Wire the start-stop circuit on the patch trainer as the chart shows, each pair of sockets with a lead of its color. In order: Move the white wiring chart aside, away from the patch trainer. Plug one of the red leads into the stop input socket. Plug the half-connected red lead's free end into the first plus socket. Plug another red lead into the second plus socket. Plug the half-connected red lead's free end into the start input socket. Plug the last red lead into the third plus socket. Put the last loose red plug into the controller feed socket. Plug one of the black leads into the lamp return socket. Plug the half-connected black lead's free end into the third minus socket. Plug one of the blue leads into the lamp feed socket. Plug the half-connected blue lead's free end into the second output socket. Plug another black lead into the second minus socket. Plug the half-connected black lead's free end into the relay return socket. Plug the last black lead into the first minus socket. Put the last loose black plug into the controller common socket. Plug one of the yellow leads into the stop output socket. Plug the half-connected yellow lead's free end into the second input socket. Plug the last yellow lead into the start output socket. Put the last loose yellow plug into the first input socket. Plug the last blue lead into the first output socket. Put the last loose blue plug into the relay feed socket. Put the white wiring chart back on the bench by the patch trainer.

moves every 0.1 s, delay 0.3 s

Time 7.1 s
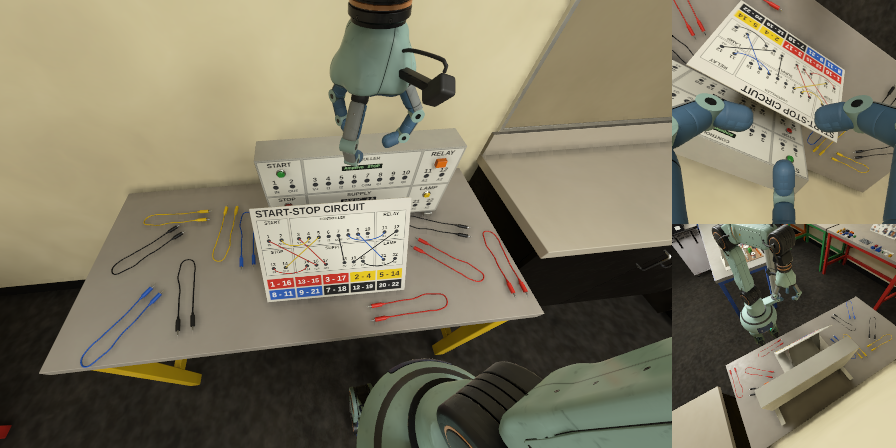C554 R508558325500600501401500488049t500467634i528516634m472516634e550505249 E492554

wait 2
R499490502499506498500
R497483507497513496500
R493488517495521494500
R490500527493528492500
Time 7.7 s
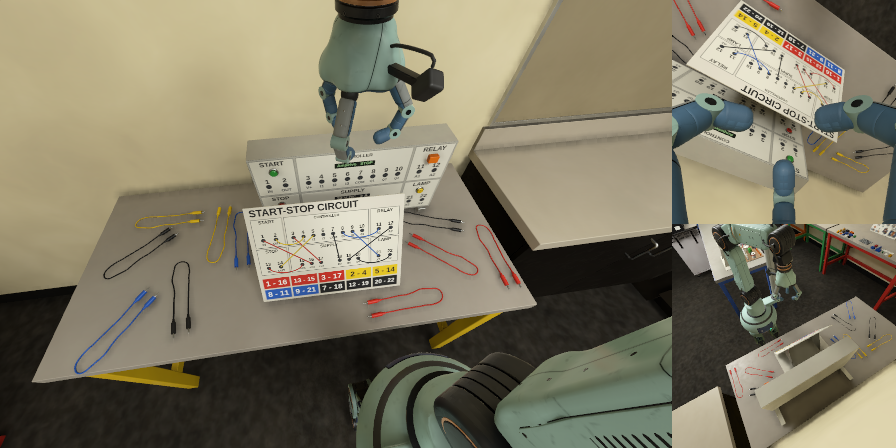C554 R507558325500600501401500486049t500467634i528516634m472516634e549505250 E491554

R487518536492532490500
R485533543492534490500
R484543545492534490500
R485549543493533490500
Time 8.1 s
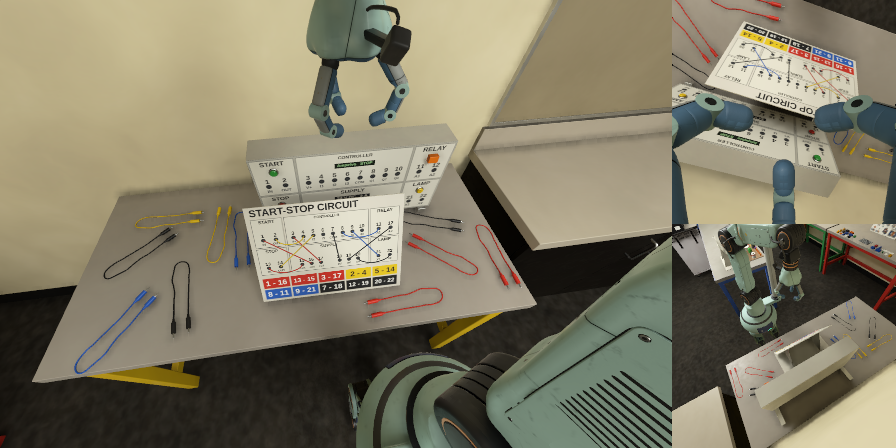C554 R504554332507599493401508515049t500467634i528516634m472516634e542507262 E491554

R486554541494532490500
R486557538494531491500
R487560532494530492500
R489561526494529492500
